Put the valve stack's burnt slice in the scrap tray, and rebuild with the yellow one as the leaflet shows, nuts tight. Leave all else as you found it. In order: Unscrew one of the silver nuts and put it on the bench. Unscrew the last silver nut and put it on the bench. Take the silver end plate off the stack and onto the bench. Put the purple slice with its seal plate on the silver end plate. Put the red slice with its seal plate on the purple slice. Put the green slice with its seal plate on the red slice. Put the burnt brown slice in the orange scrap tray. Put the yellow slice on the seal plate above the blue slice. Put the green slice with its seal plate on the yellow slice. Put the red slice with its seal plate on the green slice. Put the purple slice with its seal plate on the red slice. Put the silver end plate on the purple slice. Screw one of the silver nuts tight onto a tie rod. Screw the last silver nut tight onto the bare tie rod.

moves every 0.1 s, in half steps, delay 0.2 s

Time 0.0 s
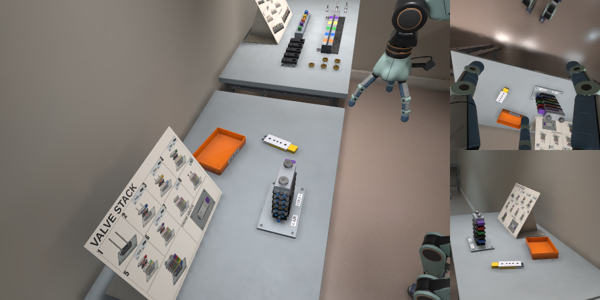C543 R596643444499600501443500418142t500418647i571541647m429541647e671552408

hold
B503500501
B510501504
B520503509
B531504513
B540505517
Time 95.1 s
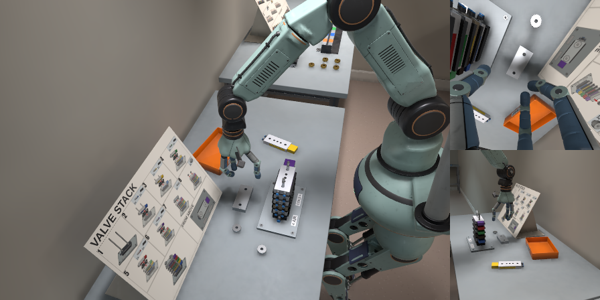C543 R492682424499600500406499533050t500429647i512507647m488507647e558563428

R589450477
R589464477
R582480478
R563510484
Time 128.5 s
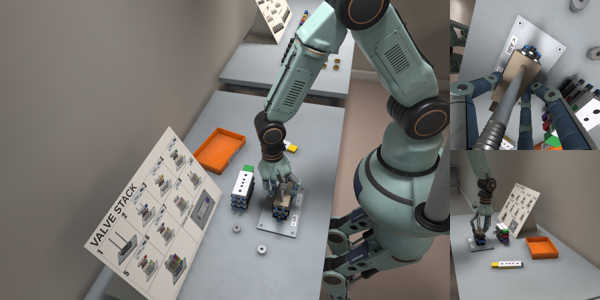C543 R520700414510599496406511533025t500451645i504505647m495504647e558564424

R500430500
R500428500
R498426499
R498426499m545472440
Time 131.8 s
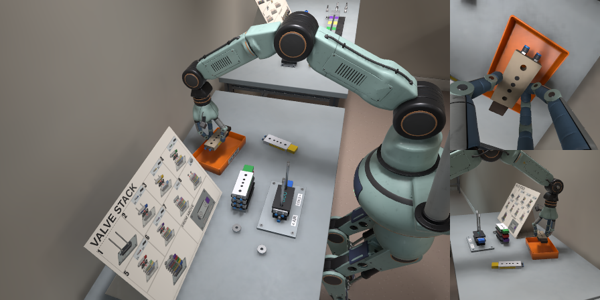C543 R469699482509599495415511552025t500451645i504504647m495504647e534598456

R500530500502500505500t500535491i461476459m539476459
R501546498504498508500t500528494i466479468m534479468
R499554497505498510500t500524496i470481473m530481473
R499552497504498508500t500522497i472482476m528482476
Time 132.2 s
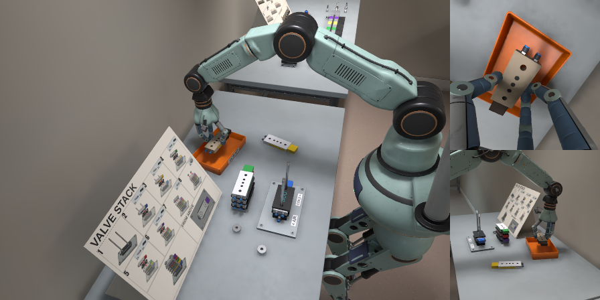C543 R469705482506600497415507552026t500450645i505504648m495504648e534599456

R500538500502500505500t500520497i473483478m527483478
R500526500501500503500t500519498i474484480m526484480
R500516500t500519498i475485481m525485481
Rt500519498i476486482m524486482
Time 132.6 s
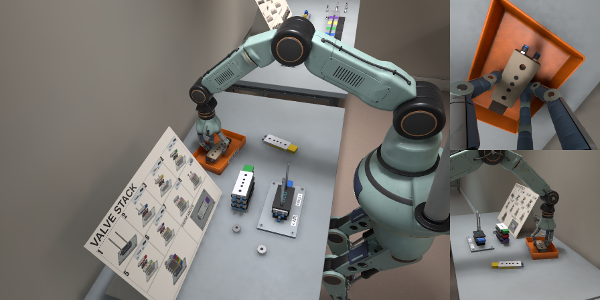C543 R468714482502600499414502551026t500449646i505503648m495503648e533602456

Rt500519498
Rt500518498i477487483m523487483
hold
R500502500t500492500i494497496m506497496
Rt500487498i504503500m496503500
Rt500486498
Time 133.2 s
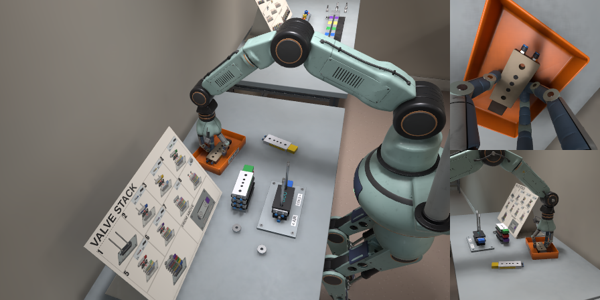C543 R468715482502600499414502551028t500446646i505502648m495502648e532602456

Rt500490499i503504500m497504500
Rt500499501i504503500m496503500
Rt500504502i504502500m496502500
Ri503501499m498501499
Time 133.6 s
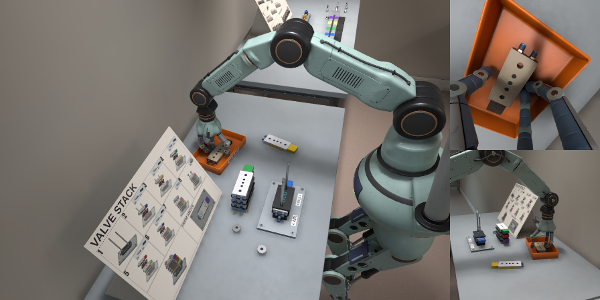C543 R468715482502600499414502551044t500434645i510506647m490506647e532602456

Rt500503501
Rt500502500
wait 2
R497490501
R497476503
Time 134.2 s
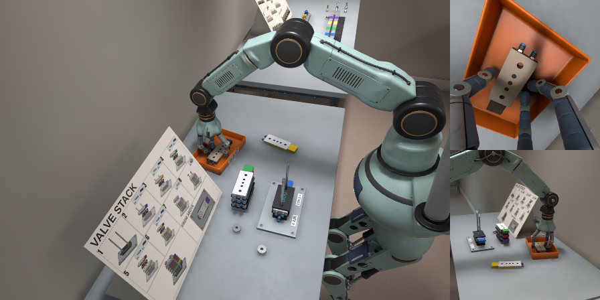C543 R468715482502600499414502551043t500438647i512507646m489506646e532602456

R497454501
R502434501
R509424503500506500500
R521428506498516499500
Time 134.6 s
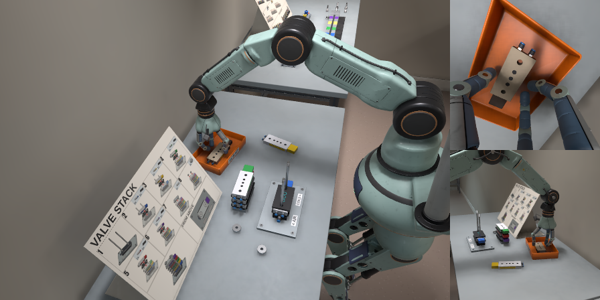C543 R468708482502600499414502551043t500438647i512507646m489506646e535597456

R545452510498534499500
R572480513497550497500
R590500515497562497500
R598510518496568499500
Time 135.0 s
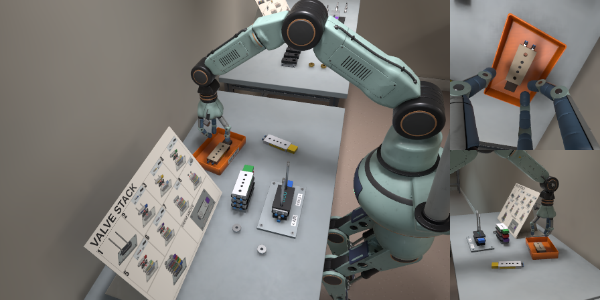C543 R475696483501600497425503566043t500438646i512507646m489506646e542585456

R600514519496570499500
R601514519497570497500
R600514519495570496500
R600516517494570498500
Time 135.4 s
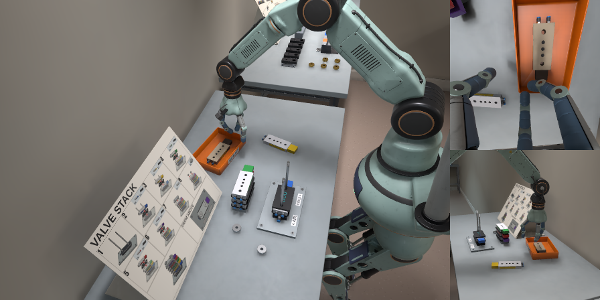C543 R496698487499600494467505594043t500438646i512507646m489506646e552576458

R602516517496570499500
R600516519497568497500
R594514517497566497500
R586514516497560497500
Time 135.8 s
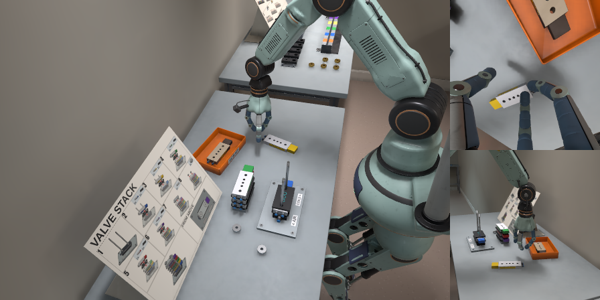C543 R521702491496600491525509596043t500438646i512507646m489506646e561570462

R562508511498544499500
R542506507498528499500
R520504503501514498500
R506502502501504498500
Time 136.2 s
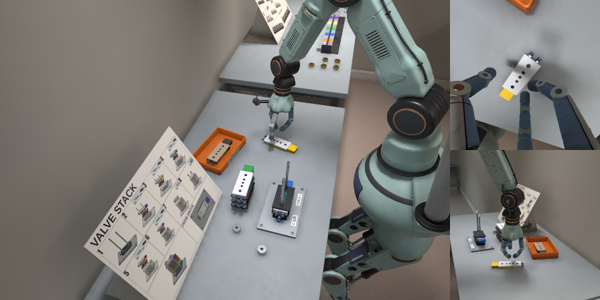C543 R534704493493599491555511583043t500438646i512507646m489506646e567568465

hold
hold
hold
hold
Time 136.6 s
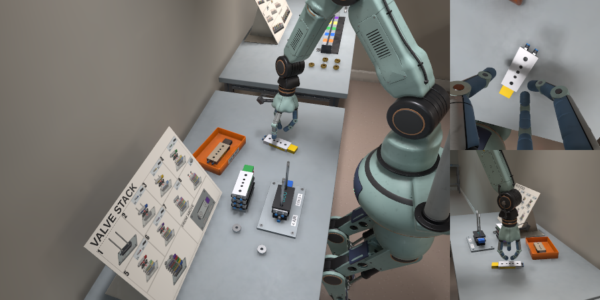C543 R536704494494599491558511581043t500438646i512507646m489506646e567568465

hold
R500510500
R499524502
R499538504
R499544504
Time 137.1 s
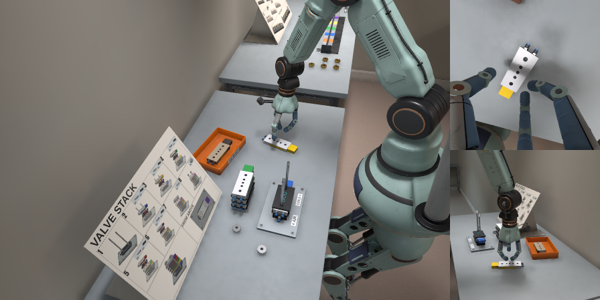C543 R536707494494599491558511581043t500438646i512507646m489506646e566569466

R500540500
R500530500
R500522500
R500518500
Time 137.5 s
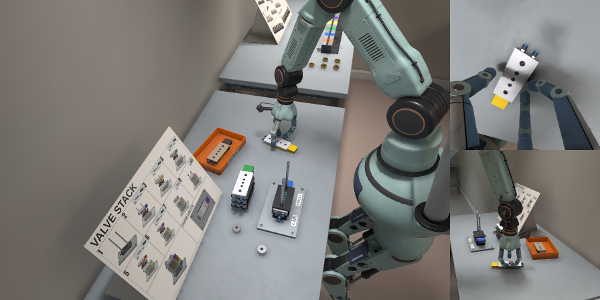C543 R536715494494599491558511581043t500438646i512507646m489506646e562575470

hold
hold
hold
Ri500501501
hold
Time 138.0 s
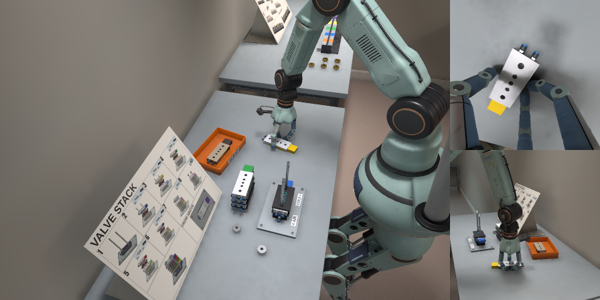C543 R535717494494599491558511581042t500438646i511506647m489506646e561576471

hold
Ri500502501
R500502500
hold
Ri501503501
Rt500509500i495497500m504498500
hold
Rt500508500m504498500
R501502498t500501500i495497500m504498500
R499502497t500499500m504498500
Rt500509500i490494494m510494494
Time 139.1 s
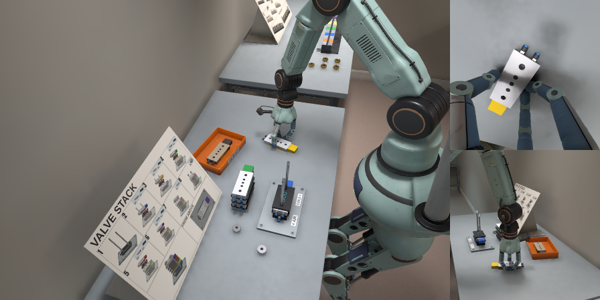C543 R536717494494599491558511581032t500446647i507504647m492505647e561576471

R499504496t500530495i472484475m528484475
Rt500546486i461477452m539478453
R499502497t500549482i459476445m541477446
Rt500550481i458475444m542476446
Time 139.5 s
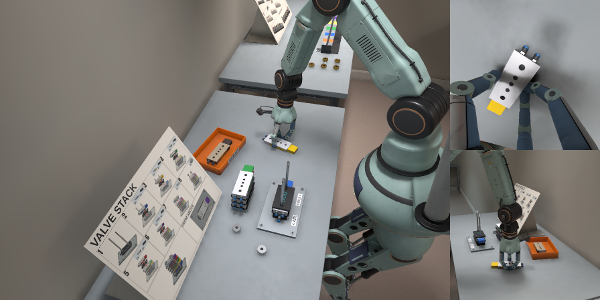C543 R535717494494599491558511581026t500448647i505503646m495503646e561576471

R498502499
hold
Rt500548482
hold
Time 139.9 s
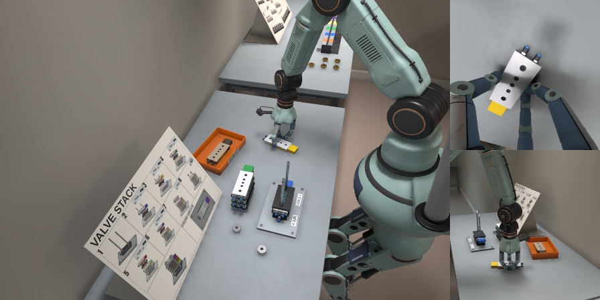C543 R535717493494599491558511581025t500450646i504504646m495504646e561576471

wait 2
R500492500
R500480500
R497462501t500547482
R498444499
R499430497501496498500
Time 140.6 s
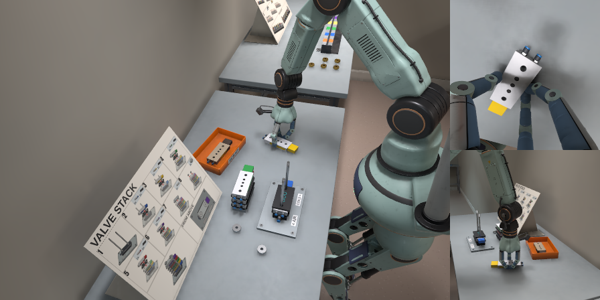C543 R535714493494599491558511581025t500451646i504505646m495504646e563573469

R497424490501492498500m542474445
R492422468500478500500
R489426443498462499500
R485438422498448499500
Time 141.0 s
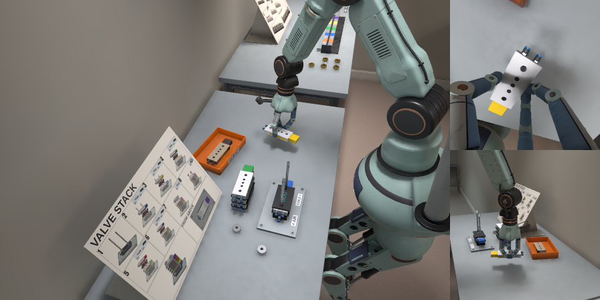C543 R535699492495600492554510583025t500451646i504505646m495505646e570563459

R483450411498438499500
R483454405496434499500
R482452402496434499500
R482454402496434499500
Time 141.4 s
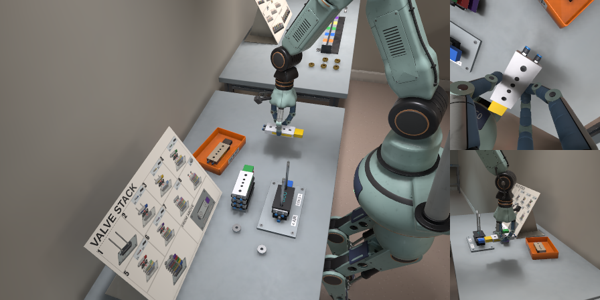C543 R531686474499600490517510598025t500451646i504505646m495505646e576556446

R481454404496434499500
R481456406496436499500
R481456404496436499500
R482456402496434499500
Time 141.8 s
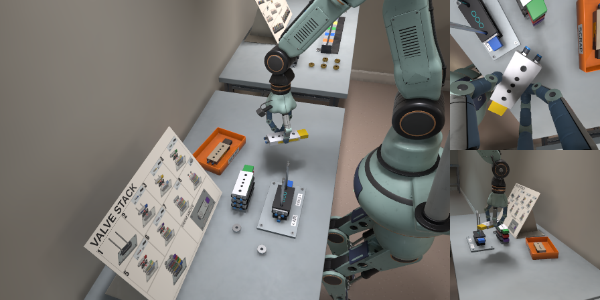C543 R528676453505599490468511594025t500451646i504505646m495505646e581552436

R481454404496434501500
R481454404496436499500
R481458404496438499500
R484472414496444499500
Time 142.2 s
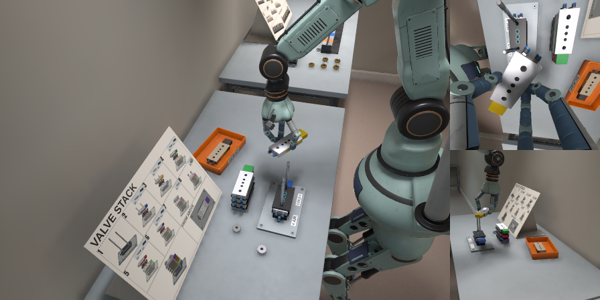C543 R524666433510599493428512568025t500451646i504505646m495505646e585550431

R487490429496452499500
R492518452496468499500
R493538472496480499500
R498540489
